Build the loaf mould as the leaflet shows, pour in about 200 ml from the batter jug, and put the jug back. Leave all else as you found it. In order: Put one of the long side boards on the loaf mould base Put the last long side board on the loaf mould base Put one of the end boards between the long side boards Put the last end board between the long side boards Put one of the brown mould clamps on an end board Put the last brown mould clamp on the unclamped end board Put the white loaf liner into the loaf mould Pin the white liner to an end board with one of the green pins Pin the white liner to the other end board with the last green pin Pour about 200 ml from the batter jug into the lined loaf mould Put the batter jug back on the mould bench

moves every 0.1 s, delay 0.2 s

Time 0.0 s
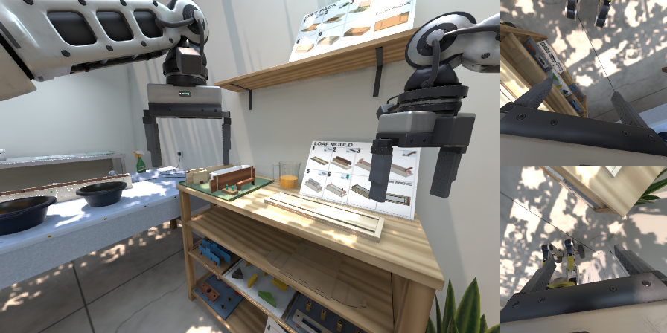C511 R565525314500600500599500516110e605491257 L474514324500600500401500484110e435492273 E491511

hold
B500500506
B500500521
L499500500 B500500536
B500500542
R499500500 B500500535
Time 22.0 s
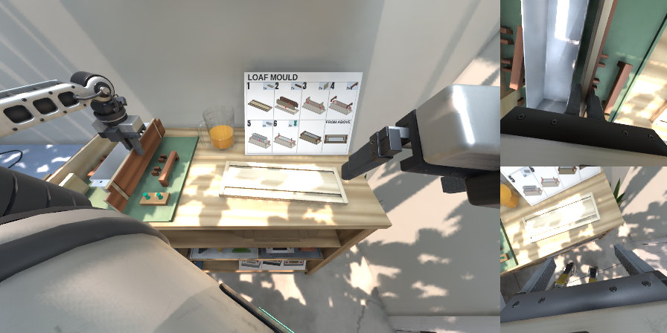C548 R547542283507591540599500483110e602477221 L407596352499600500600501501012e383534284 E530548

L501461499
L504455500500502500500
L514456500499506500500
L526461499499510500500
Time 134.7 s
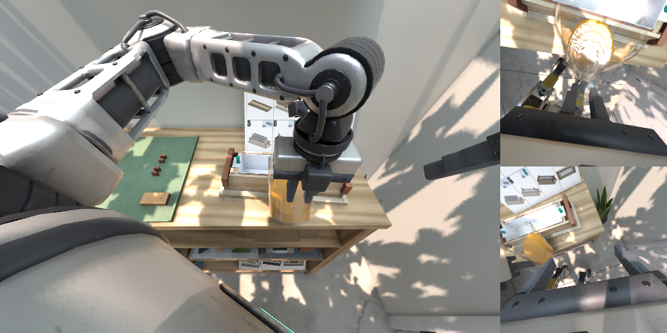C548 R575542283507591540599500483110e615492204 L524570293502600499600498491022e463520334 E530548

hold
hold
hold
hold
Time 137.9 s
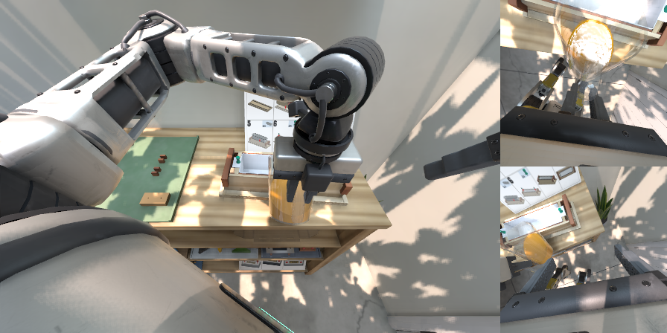C548 R575542283507591540599500483110e615492204 L524570293502600499600498491022e463520334 E530548

hold
hold
hold
hold
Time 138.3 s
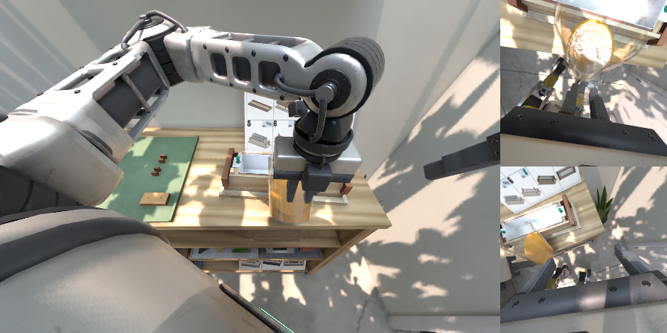C548 R575542283507591540599500483110e615492204 L524570293502600499600498491022e463520334 E530548

hold
hold
hold
hold
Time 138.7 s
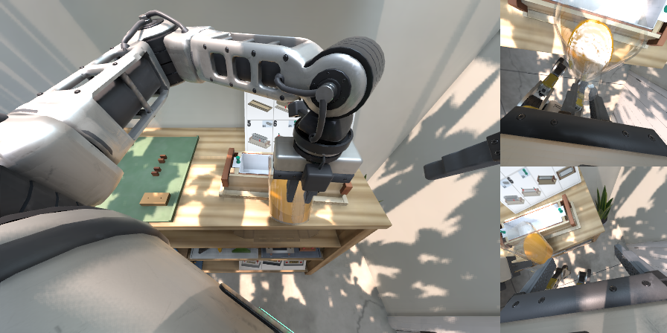C548 R575542283507591540599500483110e615492204 L524570293502600499600498491022e463520334 E530548

hold
hold
hold
hold
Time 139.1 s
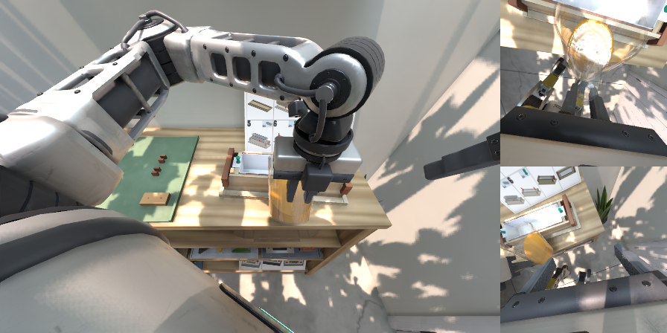C548 R575542283507591540599500483110e615492204 L524570293502600499600498491022e463520334 E530548

hold
hold
hold
hold
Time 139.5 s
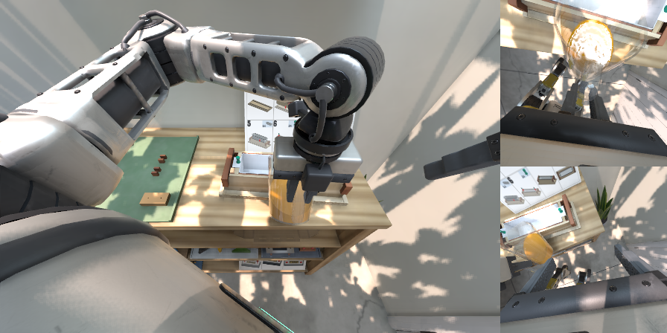C548 R575542283507591540599500483110e615492204 L524570293502600499600498491022e463520334 E530548

hold
hold
hold
hold
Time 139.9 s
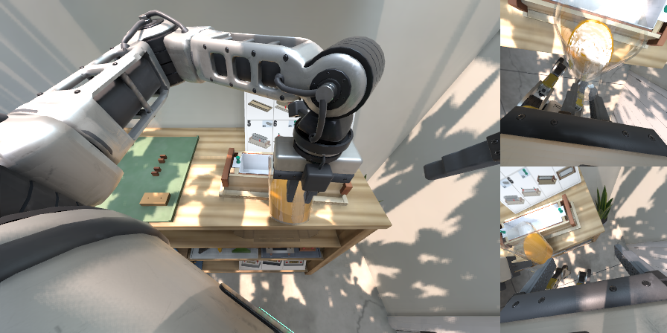C548 R575542283507591540599500483110e615492204 L524570293502600499600498491022e463520334 E530548

hold
hold
L500496502498500501500
L500493503495500501500
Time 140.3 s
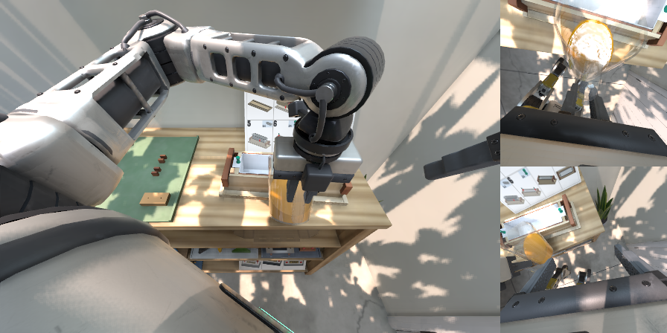C548 R575542283507591540599500483110e615492204 L524570293502600499600498491022e463520334 E530548

L500492504493500500500
L500493505492500500500
L500494506491500501500
L500494506491500501500
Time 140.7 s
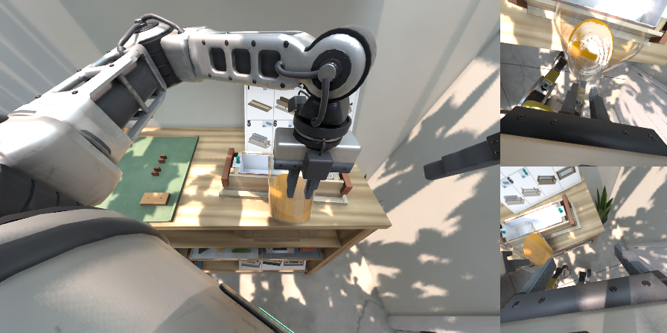C548 R575542283507591540599500483110e615492204 L524568294501600491600499491022e461521334 E530548

L500494506492500500500
L500495506492500500500
L500494506493500501500
L500493505495500501500
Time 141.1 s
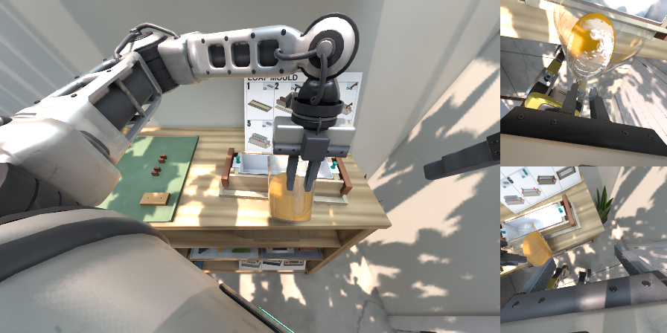C548 R575542283507591540599500483110e615492204 L524566297499597474600498492022e457524335 E530548

L500493504496500500500
L500493504495500500500
L500492504495500501500
L501492505495500500500
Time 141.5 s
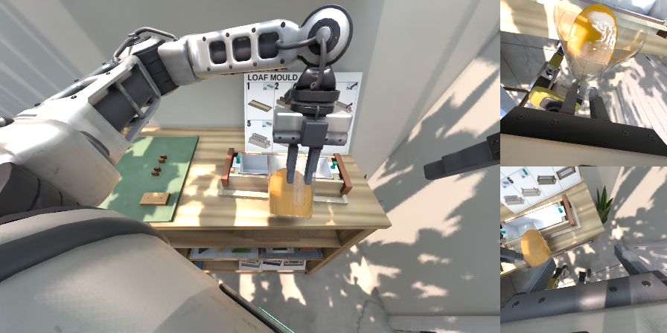C548 R575542283507591540599500483110e615492204 L524563299498594465600499492022e456525335 E530548

L501492505495500500500
L500492505495500500500
L500492505496500500500
L500493505495500501500
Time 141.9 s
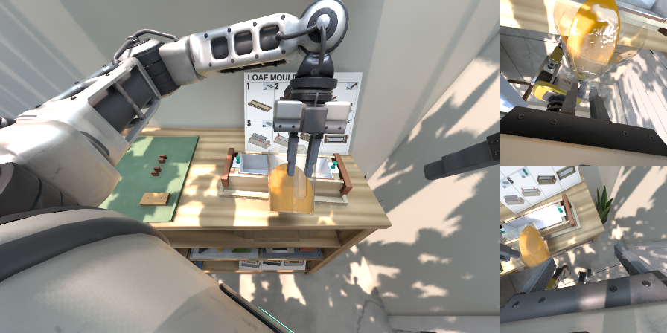C548 R575542283507591540599500483110e615492204 L524560301498590457600499492022e455526335 E530548

L501493505495500501500
L501493505495500500500
L500493505495500500500
L500493506495500500500
